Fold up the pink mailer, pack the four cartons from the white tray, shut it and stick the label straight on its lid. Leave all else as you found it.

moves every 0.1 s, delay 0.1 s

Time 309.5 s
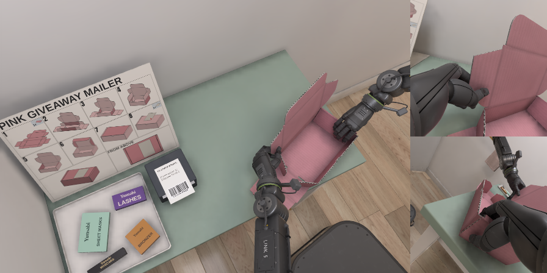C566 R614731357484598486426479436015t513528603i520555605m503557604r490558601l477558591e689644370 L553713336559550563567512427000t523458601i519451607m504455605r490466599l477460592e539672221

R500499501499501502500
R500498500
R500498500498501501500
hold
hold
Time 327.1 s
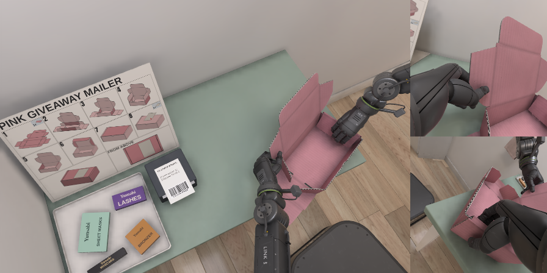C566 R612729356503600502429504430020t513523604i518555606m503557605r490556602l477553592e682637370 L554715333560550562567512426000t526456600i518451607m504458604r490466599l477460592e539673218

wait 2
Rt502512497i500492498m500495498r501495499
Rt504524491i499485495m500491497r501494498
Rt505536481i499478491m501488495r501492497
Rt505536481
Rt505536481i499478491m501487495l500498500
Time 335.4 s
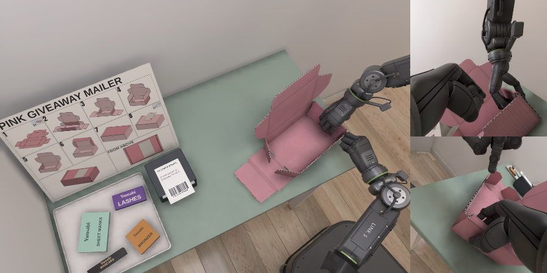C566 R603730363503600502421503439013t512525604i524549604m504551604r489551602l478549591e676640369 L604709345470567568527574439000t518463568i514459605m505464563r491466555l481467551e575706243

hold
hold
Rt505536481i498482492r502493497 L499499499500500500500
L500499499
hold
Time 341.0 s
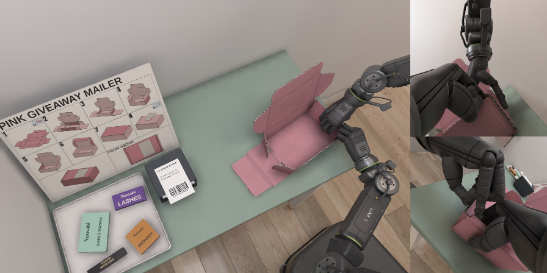C566 R603730363503600502421503439017t513523605i518552605m504553604r490550602l477550591e677639369 L606719358467558575523582447000t517463567i515464603m505464563r491466555l481467551e581706251

Rr500498499
Rt501508498 Li499497501
hold
hold
L501499500
L503500501
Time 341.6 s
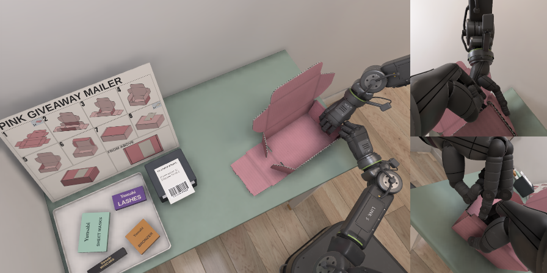C566 R603730363503600502421503439016t513524604i518553605m504553604r489550602l477550591e676639369 L607717358467558575523582447000t518463568i515462604m505464563r491466555l481467551e581706252

L503502501
L502506500
L500508499
L500509498
L500506498i500499501
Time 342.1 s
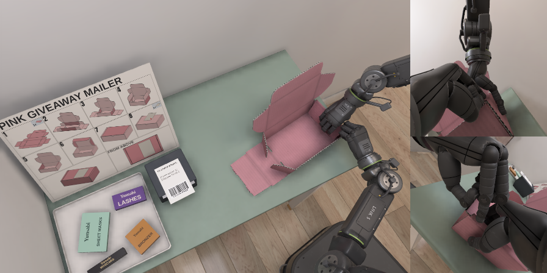C566 R603730363503600502421503439016t513524604i518553605m504553604r489551602l477550591e676640369 L608719359467558575523582447000t518463568i515462604m505464563r491466555l481467551e582707252

Li500499501
Li500503499
Li500502499
hold
L498502499i500501500
L497505499
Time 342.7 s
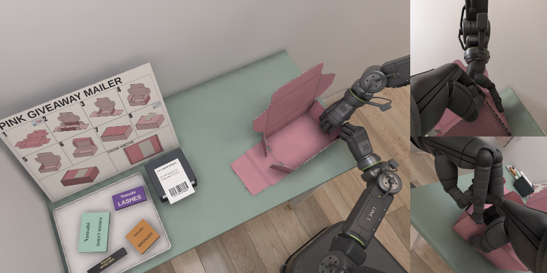C566 R603730363503600502421503439016t513524604i518553605m504553604r489551602l477550591e676640369 L608720359468557575523582447000t518463568i514459605m505464563r491466555l481467551e583707252

L497508499
L496510499i500503499
L496510499
Ri499496499m500498499
L495508500i501507498
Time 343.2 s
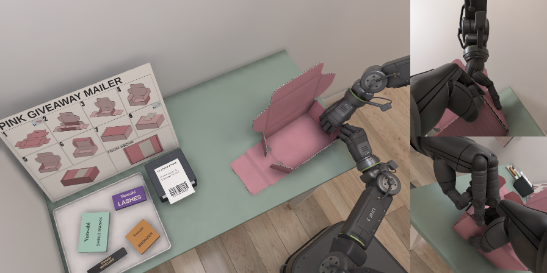C566 R603729363502600502421503439016t513525604i518554605m504553604r489551602l477550591e676640369 L609721358468557576523582448000t518463568i513453606m505464563r491466555l481467551e583707252

hold
Li501509497
Li502511497
Rt501510497i500493498m500497499 Li502513496
Rt503522492i500486496m500493498r501495498l500499500 Li502513496
Rt505534483i499479492m500489496r501493498 Li502514495
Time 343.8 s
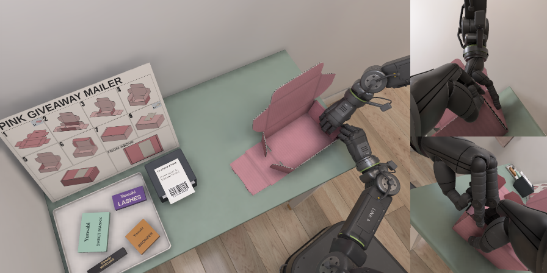C566 R603730363503600502421503439015t513526604i518553605m503553604r489551602l477550591e676640369 L608721358468557576523582448000t518463568i514452607m505464563r491466555l481467551e583707252

Rt505535481i499479491m501489495r501493497 L496506500i502516495
Ri499477490m501488495l500498500 Li501515495
Rt504532482i501476490 Li501516494
Ri502475489r500497499 Li502516494
Rm500488494l500499500 Li503517494
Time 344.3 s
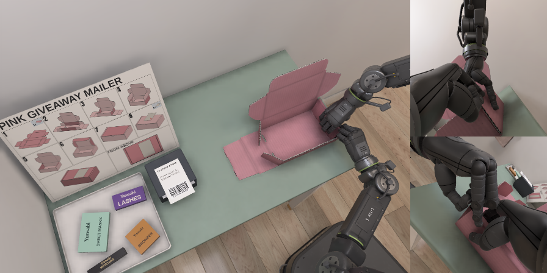C566 R603730363502600502421503439008t515531603i518553606m504550604r490547600l477548591e676640369 L608722359467557576523582448000t518463568i514455606m505464563r491466555l481467551e583707252

Li503518493
R501497499 Li503518493
R501495499 Li503518493
R501495499 Li503518492
Rt500532482l500499500 Li504518492
Li504519492
Li504520491
Li505521490
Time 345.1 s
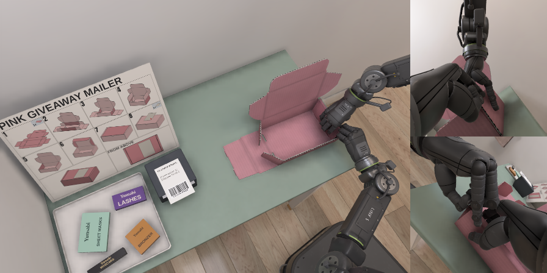C566 R603729363502600502421503439008t516531603i518552606m503549604r490546600l477546591e676639369 L608722359467557576523582448000t518463568i514457606m505464563r491466555l481467551e583707252

Li505521490
hold
Rt499531482i498474487r500499500l500501500 L499505499i505522489
R500498499 L499498498
R501500499 L499491497i505523489
L501487494i505522489e495499499
R500501500 L502487491i505517490
R500502499t498531482r500498500l500499500 L504485490i503510494
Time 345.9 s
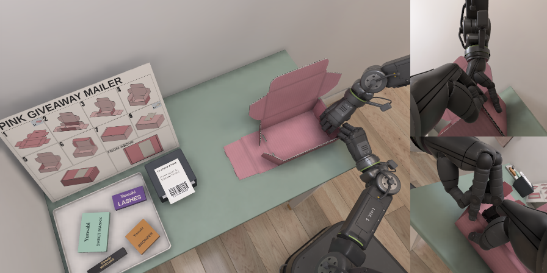C566 R603729363502600502421503439007t516531603i518552606m503549604r490546601l477547591e677639369 L608720358467558575523582447000t518464568i516468601m505464563r491466555l481467551e582707252

R500505499 L504487490i499498501
R500507498 L503491493i498490505
R500509499
R501511499 Li499494502
R501513499t497532481i498477488r501498500l500501500 L499500500
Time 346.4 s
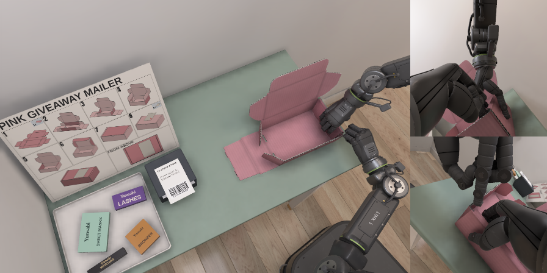C566 R603730363502600502421503439007t515530603i518551605m503548603r489545601l477546591e676640369 L609714355467558575523582447000t518464568i515463603m505464563r491466555l481467551e581707250

Rt503535479i499479490m501493498r501497499 Li500497501
hold
hold
Li500501500
hold
hold
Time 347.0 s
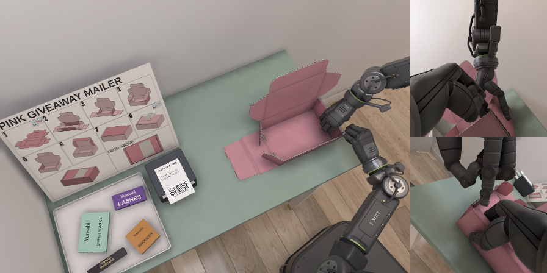C566 R603731363502600502421503439005t515531603i515549604m503547603r490544601l477547591e676641369 L609714355467558575523582447000t518463567i515459605m505464563r491466555l481467551e581707250

hold
L499500501
Li500499500
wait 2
L493506504i499499500
L489511506i499500500
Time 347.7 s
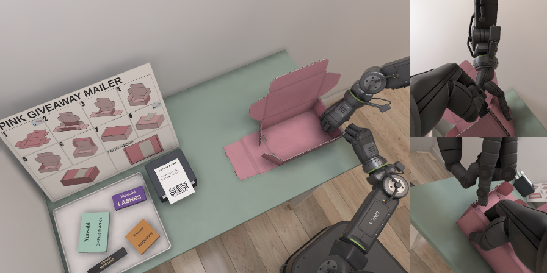C566 R603731363502600502421503439005t515531603i515549604m504547603r490544601l477547591e676641369 L609715355467558575523582447000t518463568i515462604m505464563r491466555l481467551e581707250

R500508499 L489513506
R500506499 L494512502i500499501
L498510500i500498501
R500506499 L500510499
L500511499
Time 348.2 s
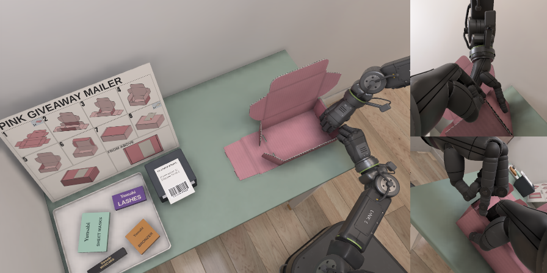C566 R603731363502600502421503439005t515531603i515549604m503547603r490544601l477547591e676641369 L606719357467557575523582447000t518463567i515459605m505464563r491466555l481467551e581707250

R499506499 L499512500
Li500504499
L497509501i500505499
hold
L496507501
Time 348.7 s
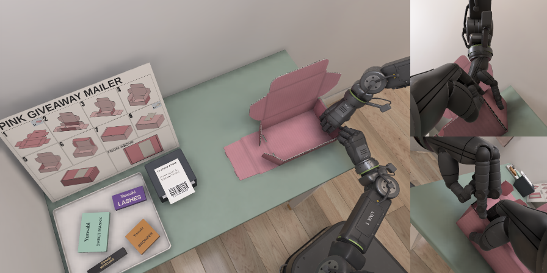C566 R604731363502600502421503439005t515531603i515549604m503547603r490544601l477547591e676641369 L607721356468557576523582448000t518463567i513452607m505464563r491466555l481467551e581707250

Li501508498
Rt503530482i501482492m500494497l500499500 Li501510497
Rt501523489i501486495m500497499r500499500 Li501511497
Rt500519492i499489496m500498499 Li502513496
R501507498t498515494i497490497m501500500l500501500 L496508500i502514496
R500509499t499513495i500491497 L495510500i502515495
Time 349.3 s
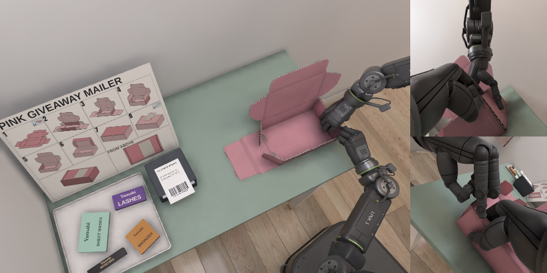C566 R603731364502600502421503439005t516531603i517550605m503548603r490545601l477546591e676641369 L607721356468557576523582448000t518463567i513452607m505464563r491466555l481467551e581707250

R500509499t499511496i500492497 L494512499i502516495
Rt499509497i500493498m499500500r499500500 L494513499
L493513499i503517495
Rt499508497i500494498 Li504520493
Rt500507498r501499500 L493512500i504522493
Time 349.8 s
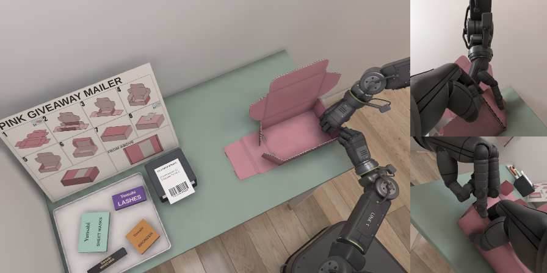C566 R604731363502600502421503439007t515530603i517551605m503549604r489545602l477547592e676642369 L607722356468556576522583449000t518463567i513450607m505464563r491466555l481467551e581707250

Ri500493498 Li504523492
Rm501500500 Li505524491
Rt500510497i500491498m501499500 Li505525490
Rt502522490i499485494m501495498r500497499l500499500 Li505526490
Rt504533480i499478490m500491496r500495498 Li506528488
Rt504533480r500496498 Li506529488
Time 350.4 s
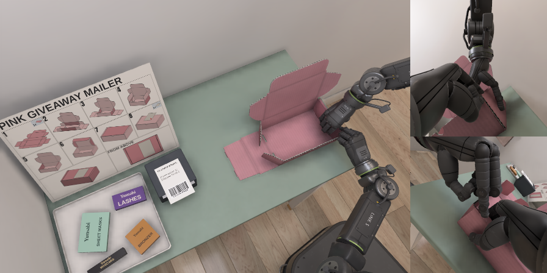C566 R604732363502600502421503439004t515532603i516550604m504548603r490544602l477547592e676642369 L607722356468556576522583449000t518463567i513450607m505464563r491466555l481467551e581707250

Ri500479490r501495498l500499500 Li506530487
Ri499478490 Li507531486
Rl500499500 Li507532485
hold
Rt503525488i500484493m501495498r500497498
R498503499t501509497i500494498m500498499r500499500
R498502499t500499500i501501500m500501500r500501500l500501500
R498501500i501502500m500501500r500501500l500502500 L493514500i507532484
Rt500499500i501502500m500502500r500502500l500503500 L492515500
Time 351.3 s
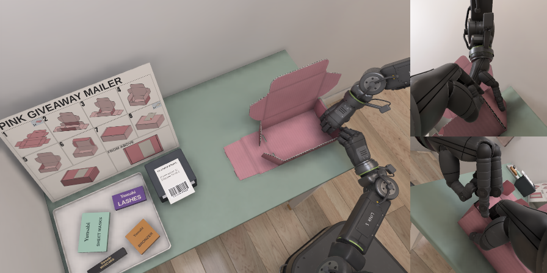C566 R604732363502600502421503439006t515531603i516550605m503548603r490544602l477546592e676642369 L607721356468556577522583449000t518463567i513451607m505464563r491466555l481467551e581707250

R499502500t500499500i500501500m500502500r500502500l500503500
Ri500501500m500502500r500503500l500503500
Rt500499499m500502499
Ri500500499 Li507533484
L493515500
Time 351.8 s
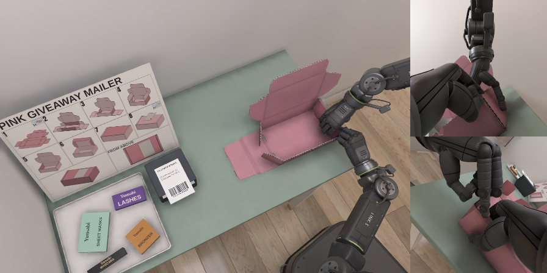C566 R604732363502600502421503439012t515529603i516554605m503552603r490548602l477550591e676642369 L607722356468555577522583449000t518463567i513451607m505464563r491466555l481467551e581707250

Rt498497502i502501500m500501502r500498500l500498500
Rt498500502i502502500m500499502r500496500l500496500
Ri501502501r500496500l500496500
Rt499503501m500496501r500501500l500495500
Rt499504500m500496500l500497500
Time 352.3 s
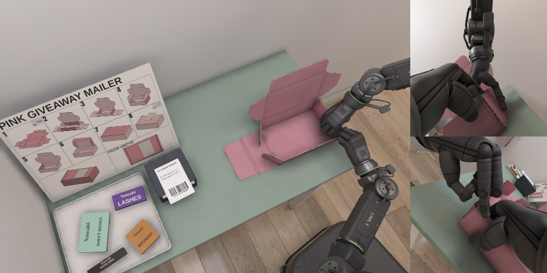C566 R604732363502600502421503439014t513528604i517557605m503552605r489547602l477546592e676642369 L607722356468555577522583449000t518463567i513451607m505464563r491466555l481467551e581707250

Rt500505500m501500500
Rt500501499i500498499m501498499l500502500
Rt500505498i500496499m500497499r500499500l500505500
Rt501509497i500494499m500495499
Rt501510497i500495499m500495498
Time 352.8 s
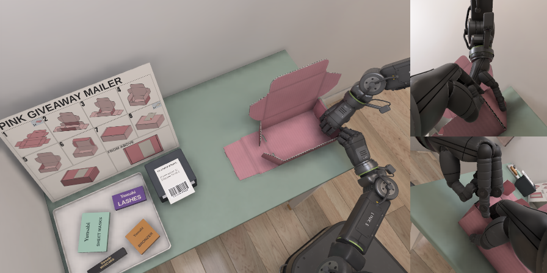C566 R604732363502600502421503439010t513530604i517555605m503551606r490548602l477547592e676642369 L607722356468555577522583449000t518463567i513451607m505464563r491466555l481467551e581707250

Rr500499499 Li508533484
Rt500506499i500499500m500497499r500499500
Rt500506498
hold
R497501501i500498499
R496502501
R495502501
Rt500508498r500499500
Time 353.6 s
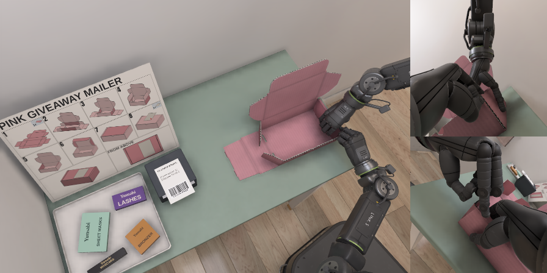C566 R604732363502600502421503439008t513531604i517553605m503549605r490547602l477549592e675642369 L607722356468555577522583449000t518463567i513451607m505464563r491466555l481467551e581707250

Rt500509497i500498500
Rt500510497
hold
Rt500513496i500496499m500497499
Rt501524489i500490496m501493497r500499499
Rt504535478i499483492m501489494r500498499
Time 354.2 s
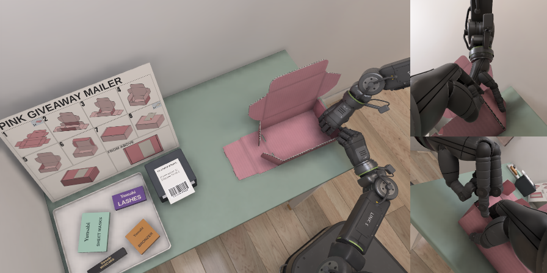C566 R603732363502600502421503439006t514532604i518552605m503549605r490546602l477549592e675642368 L607722356468555577522583449000t518463567i513451607m505464563r491466555l481467551e581707250

R498503501t504533478i499481491m501488493r500496498
R501503500i500479491m500487493r501495498l500499500 Li505513490
Rt502531479m500487494 Li499494503
Li497488506
Rt502531480i504479491 Li498488506
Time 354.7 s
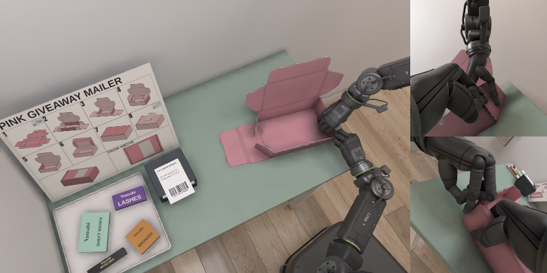C566 R602733363502600502421503439001t515536603i513553604m502548604r490544601l477548592e675642369 L605725356467558575523582447000t518464568i517471599m505464563r491466555l481467551e581707249

hold
Li499496502
L500499499
L501492500
Rt501530480i504478490 L502484501e497497504
L501480500e495497503
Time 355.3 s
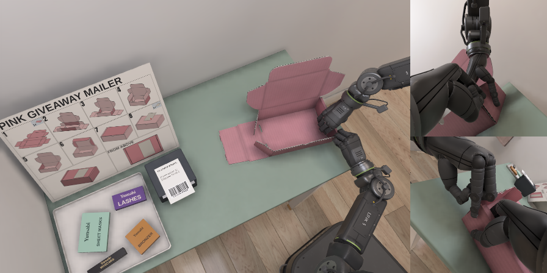C566 R602732364502600502421503439001t515536603i513553604m502548605r490544601l477548592e675642369 L605725356467558575523582447000t518463567i515461604m505464563r491466555l481467551e581707249

L499482499
Rt500530481 L498488498
hold
hold
L500499500
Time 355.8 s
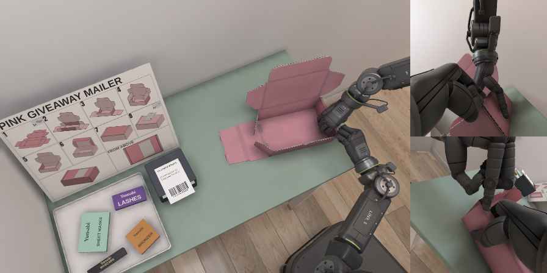C566 R602732364502600502421503439002t515536603i514553604m502548605r490544601l477548592e675642369 L605718356468558575523582447000t518463567i514460605m505464563r491466555l481467551e580706250

Rt499530481
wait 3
Rt498530481i502477490 L501500499
hold
hold
Rt497531480i499480491
hold
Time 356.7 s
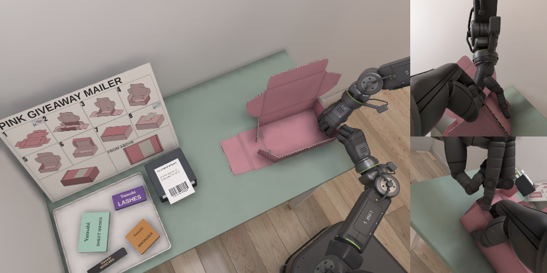C566 R602732364502600502421503439002t515535603i520552605m502548605r490544601l477548592e675642369 L605718356467558575523582447000t518463567i514460605m505464563r491466555l481467551e580706250

Ri496484493
R500502500t498534479i493489496m502489495 L498499499
R498501501 L493498499
R497501501i496486494m502488494 L490499499
R498501501i497484493 L493503499
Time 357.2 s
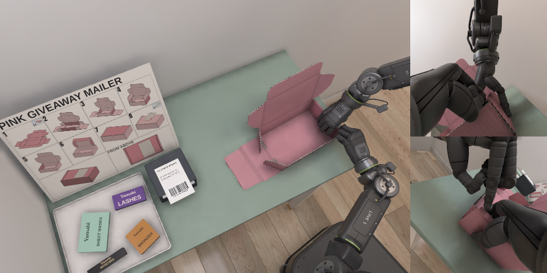C566 R602732364502600502421503439003t512534603i520551604m503548605r490547602l477548592e675642368 L604718356467558575523582447000t518463567i514460605m505464563r491466555l481467551e579706250

L497506499
L500509499
L501509499
L500510499
L500509499
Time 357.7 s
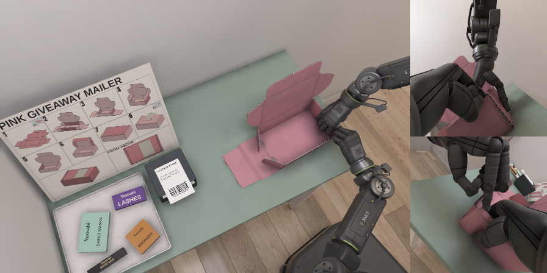C566 R602732364502600502421503439003t512534603i519551604m503548605r490547602l477548592e675642368 L603721356467558575523582447000t518463567i514458605m505464563r491466555l481467551e579706249

Rt501533480i498483493r501493497
hold
Li501503499
hold
hold
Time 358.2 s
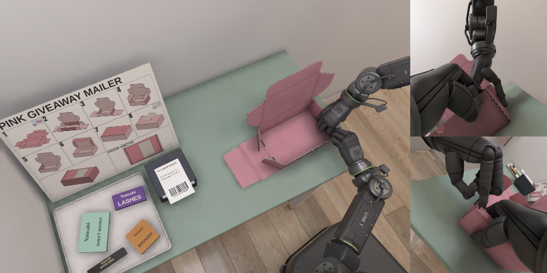C566 R602732364502600502421503439003t512533603i521550605m503548605r490546602l477548592e675642368 L603723356467558575523582447000t518463567i514458605m505464563r491466555l481467551e579706249

Rt501531482i496486493m501490495r500494497 L501495499i500503499
Rt499524488i496490495m501492496r500495497 L501490499i500504499
Rt497519492i497492497m500494497r500496498 L500487499
Rt497515494i499494498m500495498 L500487500
Rt497513495i500495499m500494498r501497499 L503490501
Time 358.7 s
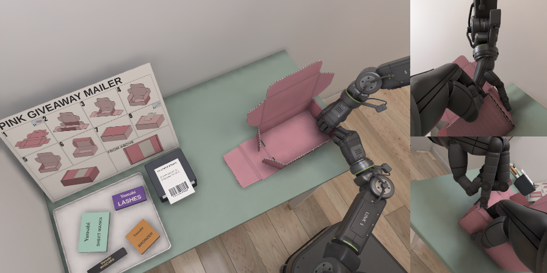C566 R602732364502600502421503439004t512533604i518551604m504549605r489547602l477548592e675642368 L603720356467558575523582447000t518463567i515462604m505464563r491466555l481467551e579706248

Rt498511496i500496499 L506494502
Rt498510496i500497499m500495498 L506497502i500499500
Rt499509497
Rr500497499
Rt499508497i499498499
